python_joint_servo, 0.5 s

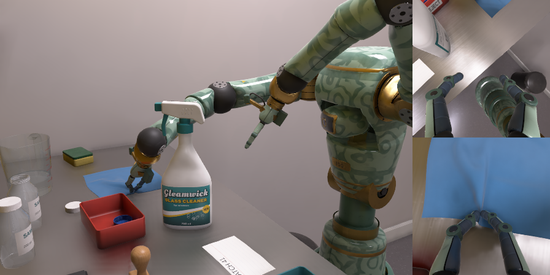R joints 90 19 -108 46 -111 82 20, 556 -235 12, 13 -52 -85, -97 -24 -1, 0, tips 0 -7 99, 0 3 99. L joints 145 15 -126 129 -92 32 -21, 328 -47 157, 35 -36 -86, -71 -70 0, 46, tips 0 29 97, 0 -28 96. Torso joints 363. Camera 783 628 405, -43 -86 -28, -89 45 -1
right.servo_j([1.572, 0.329, -1.883, 0.811, -1.945, 1.428, 0.348])
right.gripper.move(0.000)
right.move_thumb(0.000, -0.007, 0.099)
right.move_index(0.000, 0.003, 0.099)
left.servo_j([2.526, 0.259, -2.194, 2.246, -1.613, 0.563, -0.371])
left.gripper.move(0.046)
left.move_thumb(0.000, 0.029, 0.097)
left.move_index(0.000, -0.028, 0.096)
torso.move(0.363)

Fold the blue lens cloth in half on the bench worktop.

right.servo_j([1.591, 0.375, -1.875, 0.890, -1.930, 1.438, 0.344])
right.gripper.move(0.001)
right.move_thumb(0.000, 0.010, 0.090)
right.move_index(0.000, -0.017, 0.087)
left.servo_j([2.527, 0.260, -2.193, 2.248, -1.612, 0.564, -0.370])
left.gripper.move(0.047)
left.move_thumb(0.000, 0.029, 0.096)
